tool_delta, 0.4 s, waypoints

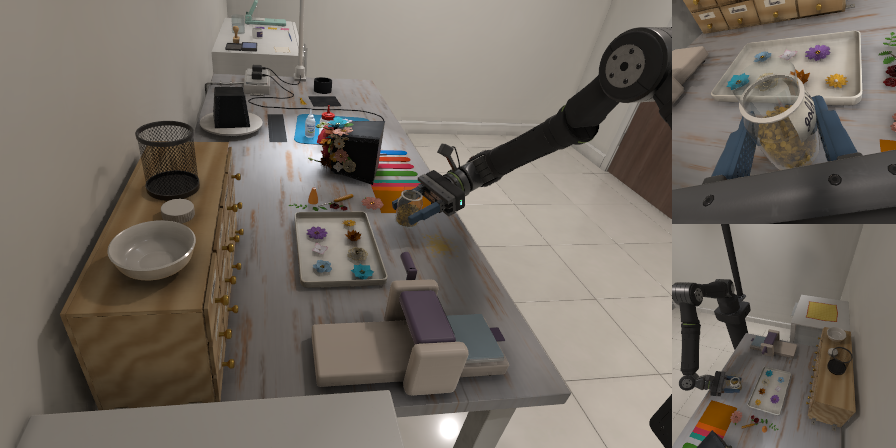R 195 515 809, -84 31 -44, -46 0 89, 53. Camera 579, 4 57 82, 100 -8 0

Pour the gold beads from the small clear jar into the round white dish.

R508499500500499500490
